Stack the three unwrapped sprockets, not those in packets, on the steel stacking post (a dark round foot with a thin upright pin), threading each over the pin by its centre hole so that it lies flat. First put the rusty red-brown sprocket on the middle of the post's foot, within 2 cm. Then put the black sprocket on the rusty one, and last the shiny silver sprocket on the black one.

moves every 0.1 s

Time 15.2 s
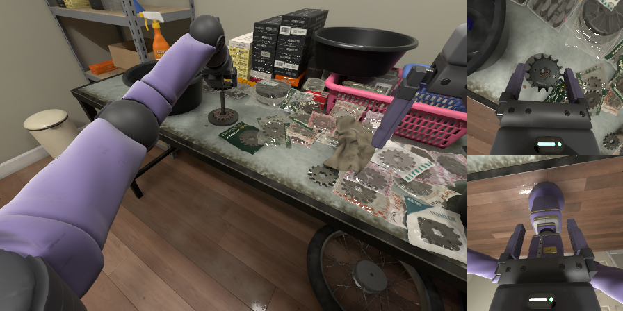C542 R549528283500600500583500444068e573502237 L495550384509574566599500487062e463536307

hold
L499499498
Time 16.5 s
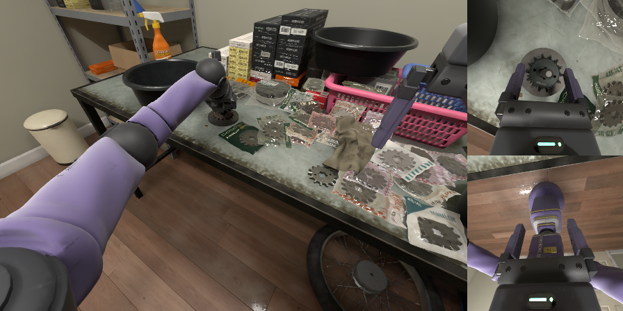C542 R549528283500600500583500444068e573502237 L495569385508574567599500487062e461545306

L499511497
L500505498
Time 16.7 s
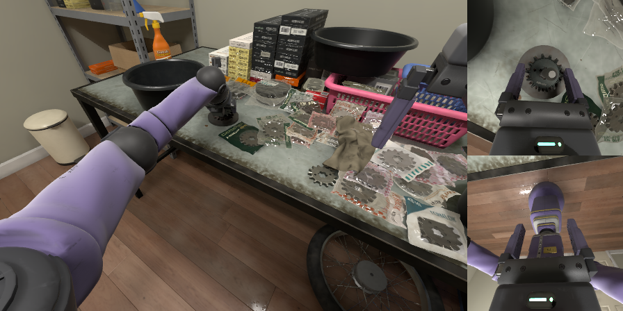C542 R549528283500600500583500444068e573502237 L495572385509574567599500487062e460547305

L500502498500500500515
L500500497
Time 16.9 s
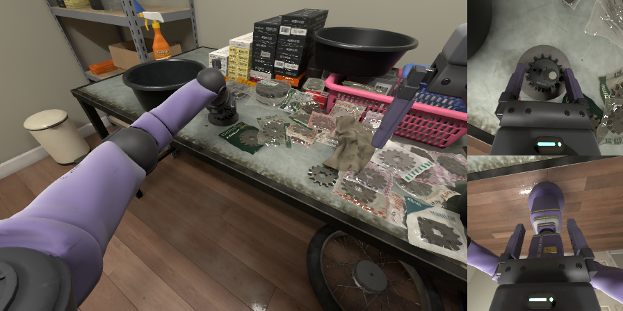C542 R549528283500600500583500444068e573502237 L495573385509574567599500487062e461547305

hold
hold
hold
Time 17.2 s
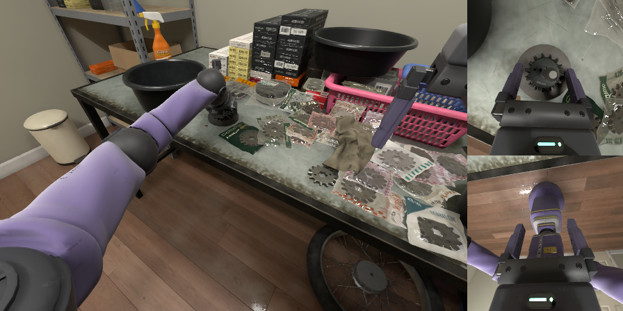C542 R549528283500600500583500444068e573502237 L495573385509574567599500487068e461547305

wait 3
L500498496
hold
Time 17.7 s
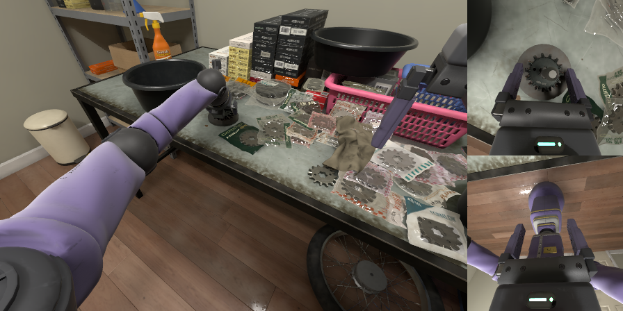C542 R549528283500600500583500444068e573502237 L495573384509574567599500487068e460547305

hold
hold
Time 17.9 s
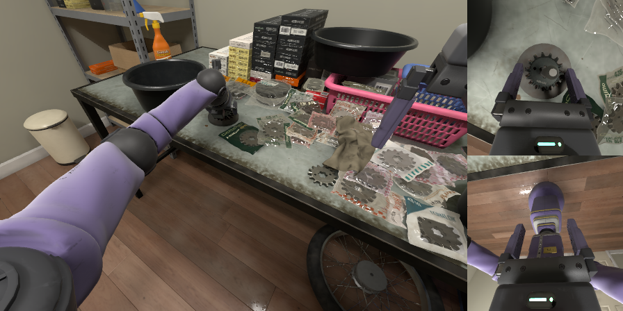C542 R549528283500600500583500444068e573502237 L495573384508574567599500487068e460547305

L499489492
L499479485
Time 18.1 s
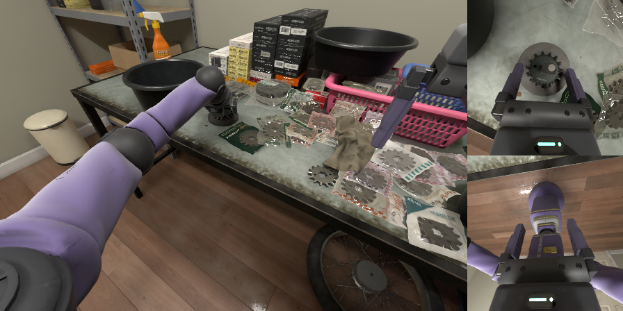C542 R549528283500600500583500444068e573502237 L495570382508574567599500487068e459547305

L503476475500501500500
L509479467500503500500
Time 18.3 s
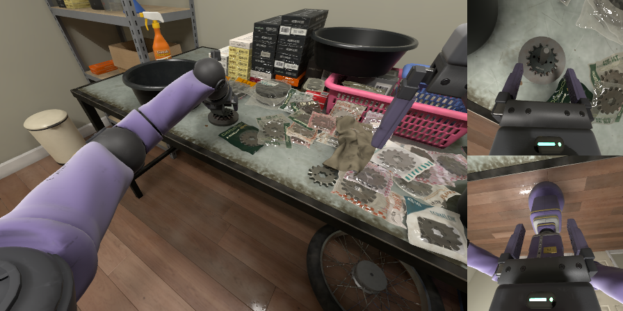C542 R549528283500600500583500444068e573502237 L496565376509574567599500486068e456546305

L515487469500509500500
L520495474499515500500
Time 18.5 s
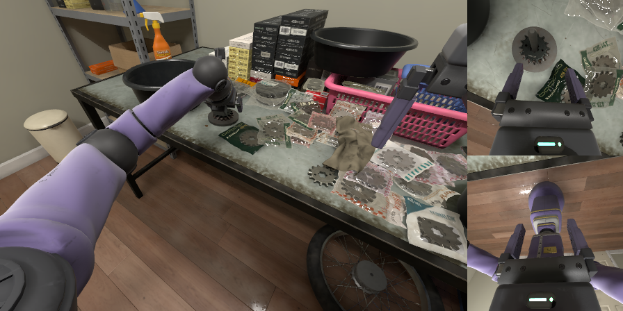C542 R549528283500600500583500444068e573502237 L499563370515574566597501478068e453547304

L525498475499517500500
L529499472499518500489
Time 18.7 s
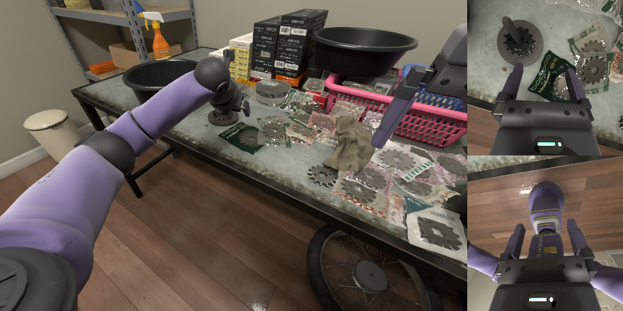C542 R549528283500600500583500444068e573502237 L505563365523574563594501465068e452547304

L530499470499519500500
L530499470500518500500
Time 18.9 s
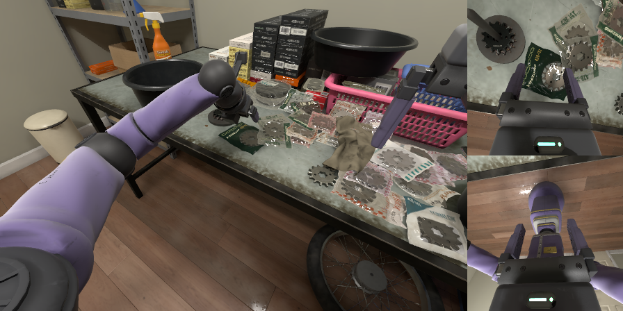C542 R549528283500600500583500444068e573502237 L512563359531574559588501452057e451548304

L531500471500518499500
L531500470499519499500
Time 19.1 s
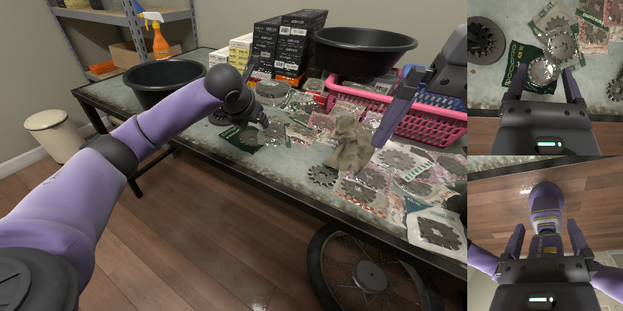C542 R549528283500600500583500444068e573502237 L518563353539574554581500441057e452549304

L530499469499519500500
L530499470500518500500
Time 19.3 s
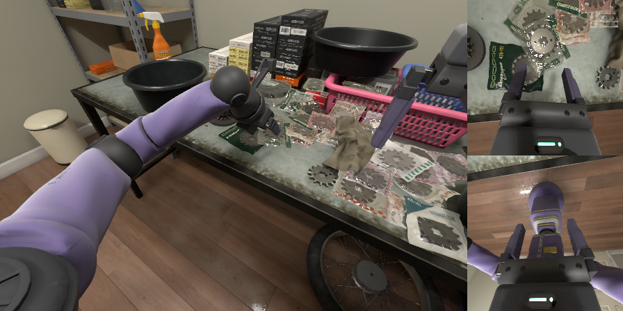C542 R549528283500600500583500444068e573502237 L525563346546574548572501430057e454549304

L530499470500518500500
L530499470500518500500
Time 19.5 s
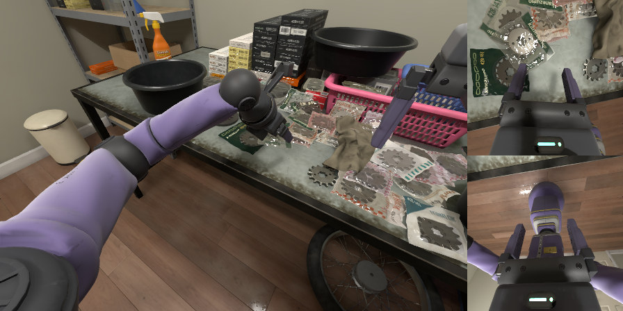C542 R549528283500600500583500444068e573502237 L531563340552574542562501421057e457550304

L530499469499518500500
L528499470499518499500
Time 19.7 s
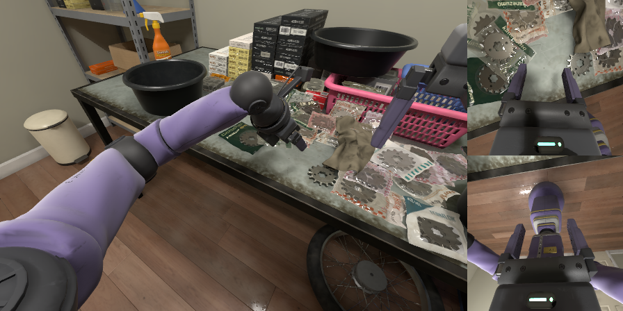C542 R549528283500600500583500444068e573502237 L538563333557575534550500414057e460550305

L525499473500518499500
L521500476500518500500
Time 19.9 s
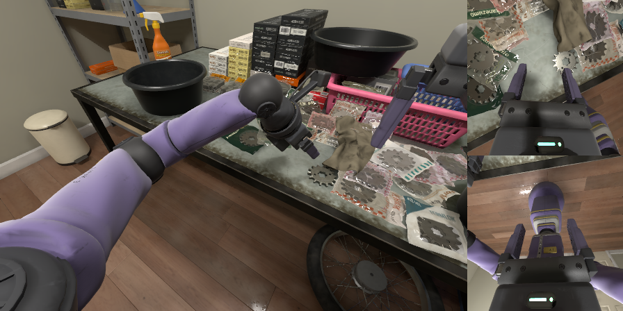C542 R549528283500600500583500444068e573502237 L543563328562574526538500408057e463551305

L519502479500516500500
L517505481500512500500
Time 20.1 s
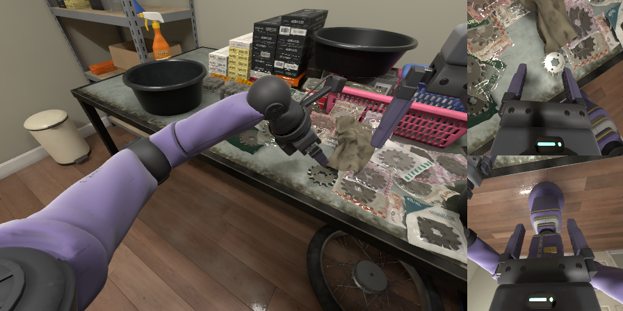C542 R549528283500600500583500444068e573502237 L547564324564574519527500404057e466551305

L513511485499507500500
L510516488
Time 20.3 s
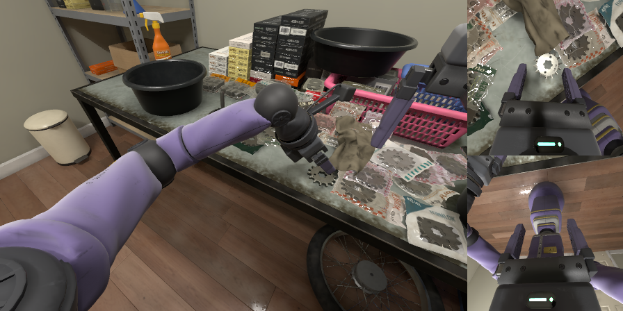C542 R549528283500600500583500444068e573502237 L550567321565575515523500403057e468552304

L505511493
hold
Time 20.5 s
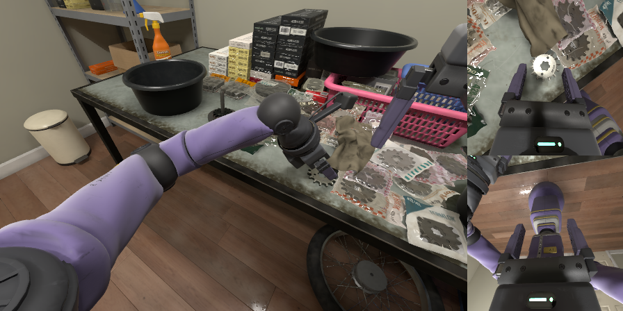C542 R549528283500600500583500444068e573502237 L551569320565575515524500403057e468554304

hold
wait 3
L499500500
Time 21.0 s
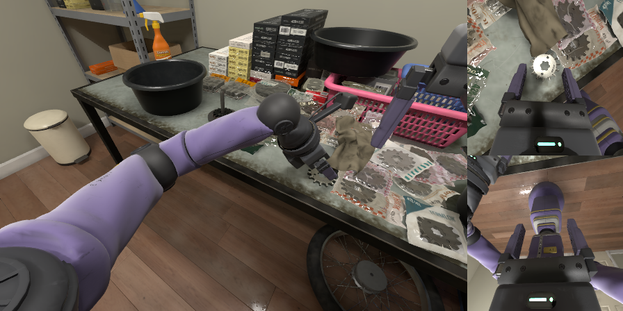C542 R549528283500600500583500444068e573502237 L551569320565575515524499403057e468554304

hold
hold
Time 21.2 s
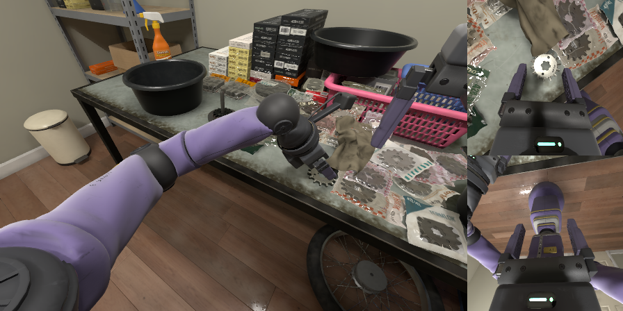C542 R549528283500600500583500444068e573502237 L550569321565575515524499403057e468554304

hold
L499506497501500500500
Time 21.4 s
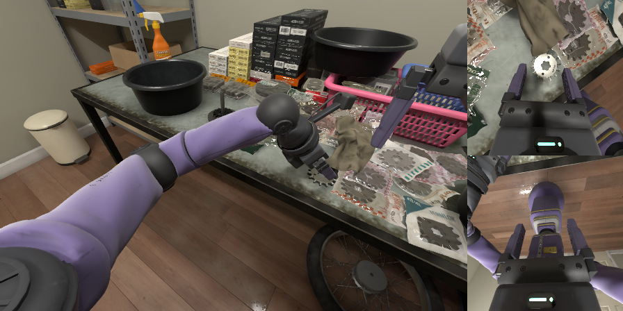C542 R549528283500600500583500444068e573502237 L550569320565575515524500403057e468554304

L498513495
L498513496501501499500
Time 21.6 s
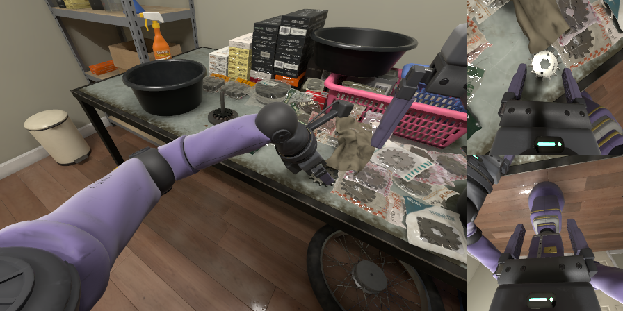C542 R549528283500600500583500444068e573502237 L550573320565574516523500403057e467555303

L499511498
L499508499500500500500
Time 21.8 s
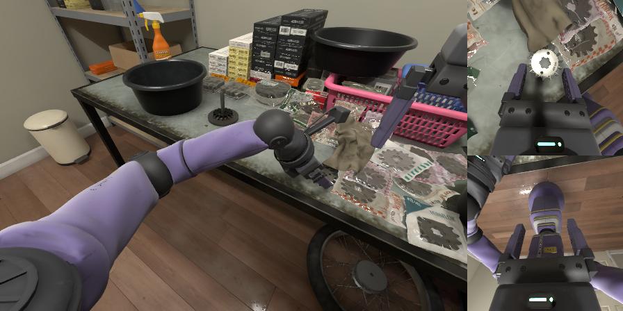C542 R549528283500600500583500444068e573502237 L550575319566574515523500403057e466557303

L500505499
L500502499
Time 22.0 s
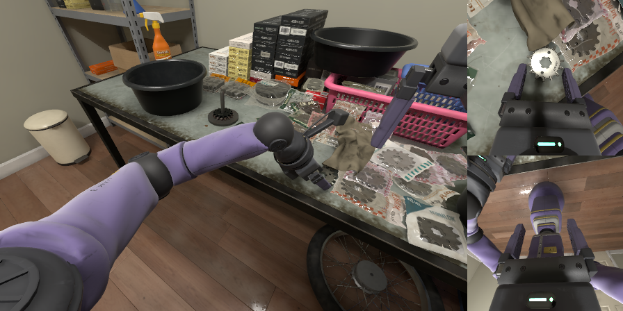C542 R549528283500600500583500444068e573502237 L550576320565574515523500403057e466557302

hold
hold
L500499499500500500460
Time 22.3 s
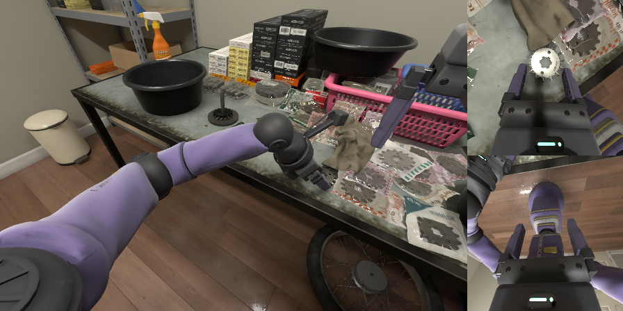C542 R549528283500600500583500444068e573502237 L550576320565574516523500403057e466557302

L500499499500500500460
L499499499500500500460
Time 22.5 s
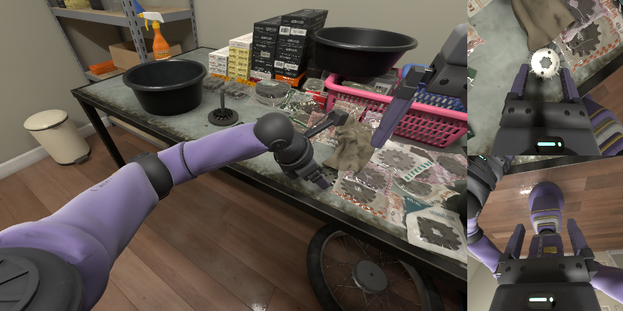C542 R549528283500600500583500444068e573502237 L550576320565574515523500403051e466557302

L499499499500500500490
L500499499501500500490
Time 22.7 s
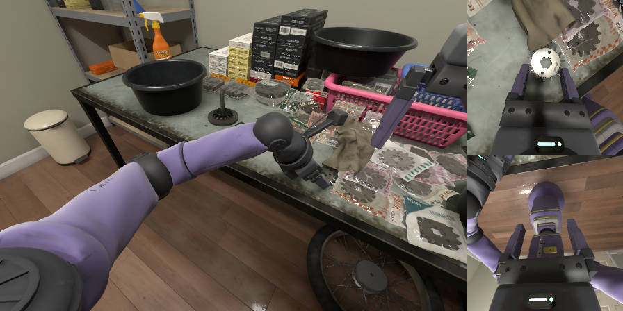C542 R549528283500600500583500444068e573502237 L550576320565574515523500403050e466557302

L500499498501500500490
hold
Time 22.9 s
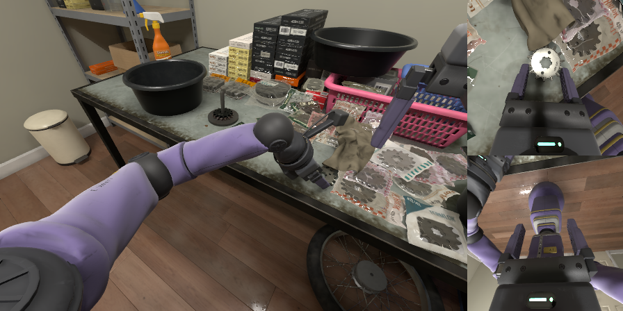C542 R549528283500600500583500444068e573502237 L550576320565574516523501403050e466557302

hold
hold
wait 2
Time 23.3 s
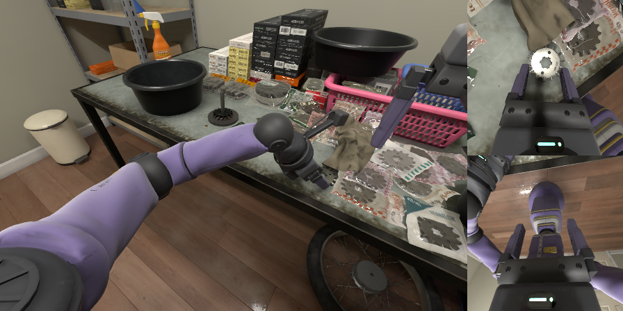C542 R549528283500600500583500444068e573502237 L550576320565574516523501403050e466557302

hold
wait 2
L491498499
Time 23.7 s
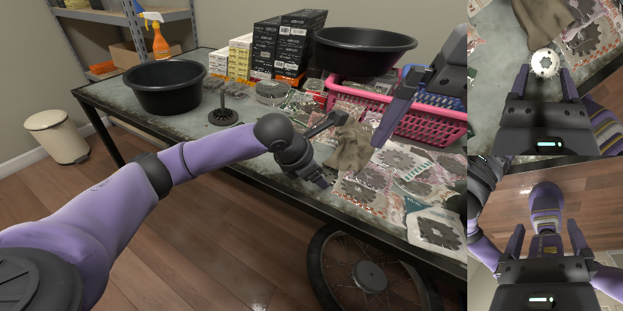C542 R549528283500600500583500444068e573502237 L550576319565574516523501403050e466557302

L483496500
L481488500
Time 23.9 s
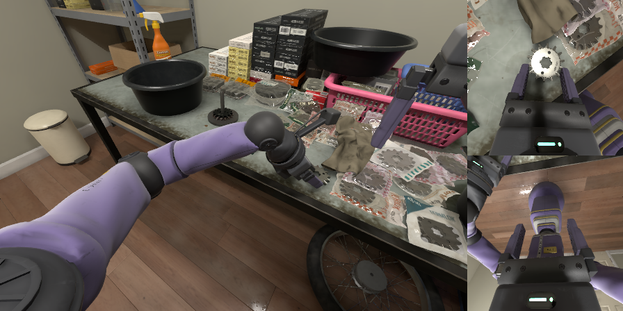C542 R549528283500600500583500444068e573502237 L545575320565574516523501403050e462557302

L483479502
L481470508500499500500
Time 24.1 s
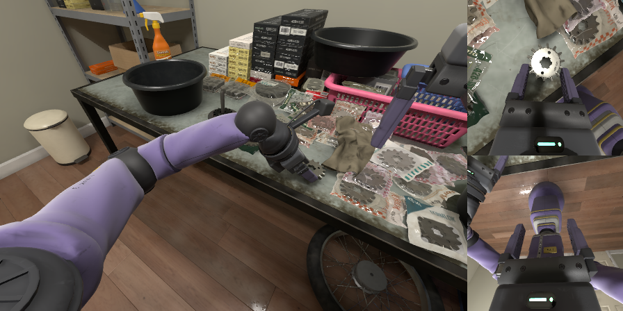C542 R549528283500600500583500444068e573502237 L542570321565574516523501403050e459555303

L480466514500497500500
L482474517500491500500
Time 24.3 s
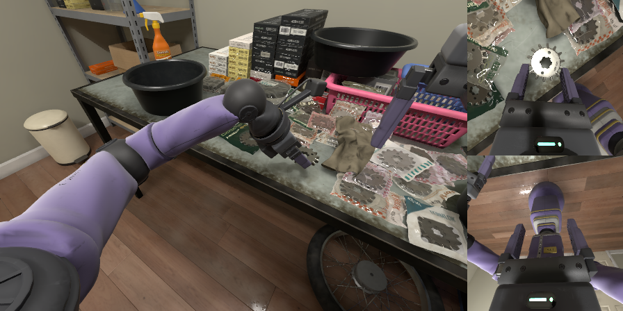C542 R549528283500600500583500444068e573502237 L537563324565574518527500404050e457551304

L484485519500484500500
L483490523500482500500
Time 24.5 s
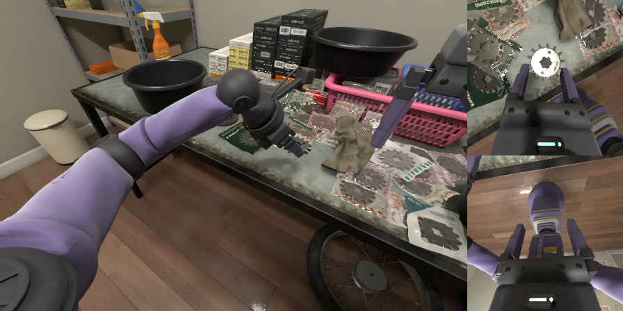C542 R549528283500600500583500444068e573502237 L534561329562574526539500408050e455549304

L480490528500482500500
L478490531500481500500
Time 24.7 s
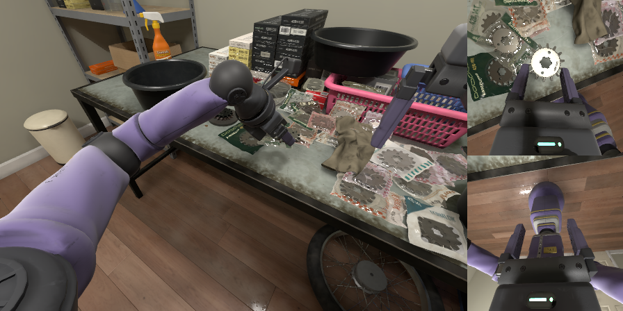C542 R549528283500600500583500444068e573502237 L529559336558574534551500414050e454548304

L478491531500481500500
L478491530501482501500
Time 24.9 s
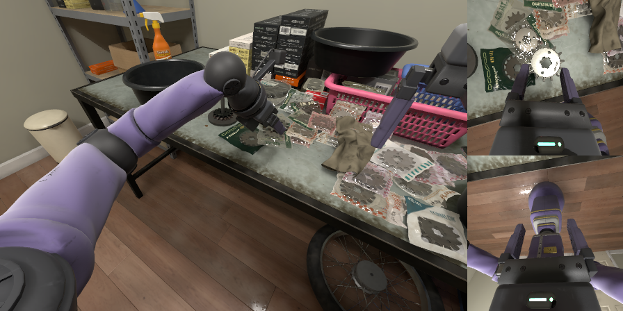C542 R549528283500600500583500444068e573502237 L525558342553574540560499420050e453546304

L477491530501482500500
L477491530501481500500
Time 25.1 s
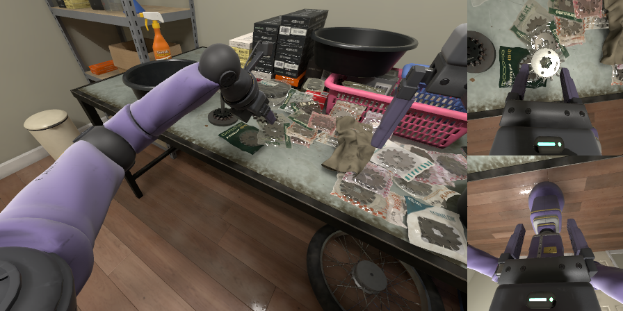C542 R549528283500600500583500444068e573502237 L519555350546574549573500432050e452545304

L477491529501481500500
L478491528500482500500
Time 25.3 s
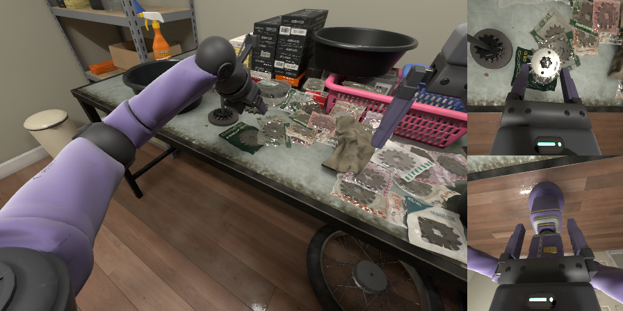C542 R549528283500600500583500444068e573502237 L514554357538574555582500443050e452544305

L479491527500482501500
L480493525501481501500
